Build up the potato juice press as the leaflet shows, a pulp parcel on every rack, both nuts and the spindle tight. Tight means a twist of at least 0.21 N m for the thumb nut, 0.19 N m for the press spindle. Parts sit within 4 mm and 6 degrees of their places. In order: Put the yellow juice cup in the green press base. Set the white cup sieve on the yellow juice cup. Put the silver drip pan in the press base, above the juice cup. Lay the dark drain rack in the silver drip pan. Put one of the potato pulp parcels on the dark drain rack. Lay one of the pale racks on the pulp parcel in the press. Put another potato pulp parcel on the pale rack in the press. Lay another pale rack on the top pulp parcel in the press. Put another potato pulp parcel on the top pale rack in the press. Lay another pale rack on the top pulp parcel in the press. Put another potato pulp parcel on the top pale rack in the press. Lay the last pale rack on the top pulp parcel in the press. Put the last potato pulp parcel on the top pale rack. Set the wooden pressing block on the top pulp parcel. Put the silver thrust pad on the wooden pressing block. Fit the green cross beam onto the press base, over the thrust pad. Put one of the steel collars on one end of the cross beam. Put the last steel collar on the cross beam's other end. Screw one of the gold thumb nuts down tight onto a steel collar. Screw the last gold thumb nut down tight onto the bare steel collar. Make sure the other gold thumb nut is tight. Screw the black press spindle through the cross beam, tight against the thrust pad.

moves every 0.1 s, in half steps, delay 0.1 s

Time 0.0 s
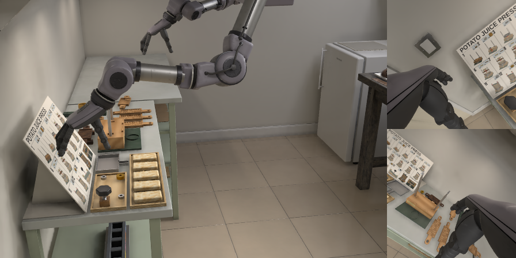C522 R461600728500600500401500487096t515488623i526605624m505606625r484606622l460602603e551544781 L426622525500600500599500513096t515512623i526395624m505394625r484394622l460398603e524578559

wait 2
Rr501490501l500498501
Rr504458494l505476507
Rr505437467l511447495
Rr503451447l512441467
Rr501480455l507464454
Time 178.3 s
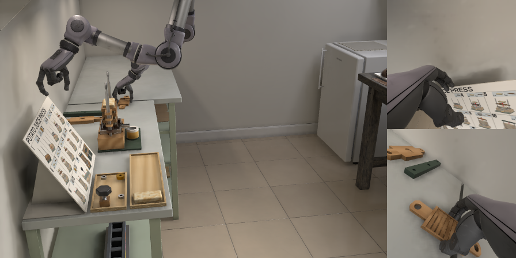C522 R405685818500600500400500499055t515511625i524580626m505581626r489540566l473538559e491589796 L383607612501600499578500562059t515490624i524416625m505416626r489460566l473463559e478586638

Rt501519498i500493499m500493498r500500498l500500498
R502496499t502530494i499487498m500487496r500500497 L504502502500502500500
R502468499t502532493i499485498m500485496r500500497l500500497 L519516508500510500500
R502434499t503533492i499483497m500483495r500500497 L537534520500522500500
R502410493r500500497l500500498 L552550529500530500500
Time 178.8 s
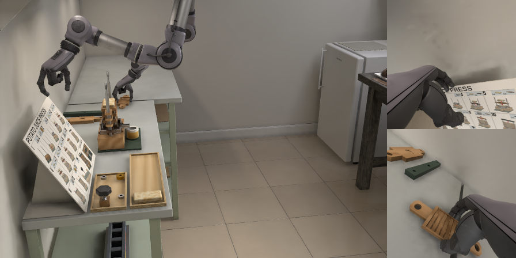C522 R406682817500600500400500499052t514513624i524581625m505581625r489541563l473538557e493589796 L384608613501600499580500560059t515490624i524416625m505416626r489460566l473463559e480586637

R501400482m500483496r500500497l500500498 L558554531500534500500
R500396467r500500497l500500498 L562556533501538502500
R502398456 L565558534503538500500
R504402452r500501497l500501498 L562558533503536500500
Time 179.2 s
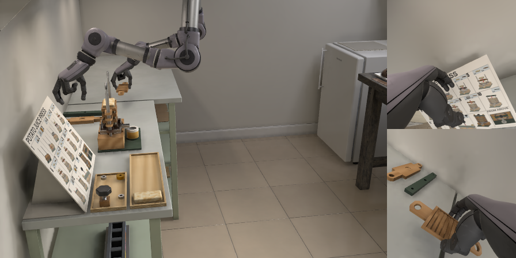C522 R406662814500600500400500499052t514513624i523580625m505580625r489541559l473538554e505588799 L396619619501600499592500539059t515490624i524416625m505416626r489460566l473463559e498587635

R501400452 L562558533500536500500
R504400452 L562558533500538500500
R504402452t504532493r500501499l500501498 L562558533503538500500
R503402450499502498500 L562556533503538500500
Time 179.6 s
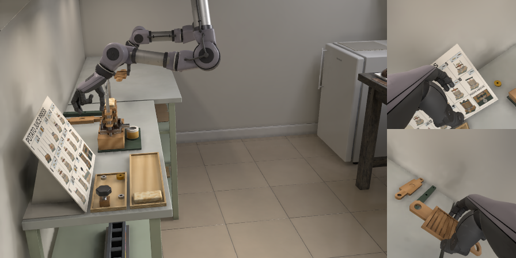C522 R407641804500600500400500499052t514513624i523580625m505580625r488542556l473539553e511588796 L409631626501600499599500513059t515490624i524416625m505416626r489460566l473463559e514586635

R501402452 L564556532501536502500
R500398450 L564558535501536502500
R502404453t503531493i499485498m500485496r500501500l500501500 L562558533502536499500
R501420462 L561558532502538499500
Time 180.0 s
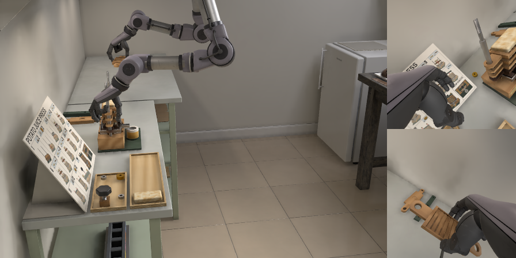C522 R408621794500600500400500500052t515513625i523580625m505580625r488542556l472540551e510590787 L422642633500600499599500486059t515490624i524416625m505416626r489460566l473463559e526583635

R500442473 L558554531502536499500
R499470486 L549544526502528499500
R500490493 L533530518500520500500
L514514509501510502500
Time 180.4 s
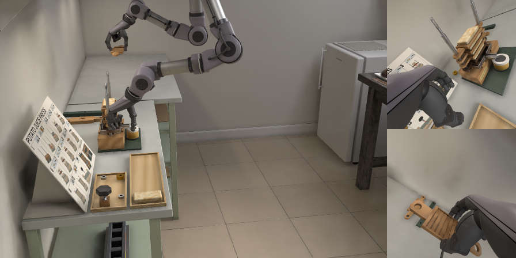C522 R408608788500600500400500500052t515513624i523580625m505580625r488543556l472540551e505592778 L434654640500600499593499462059t515490624i524416625m505416626r489460566l473463559e532581636

L505506504
hold
hold
hold
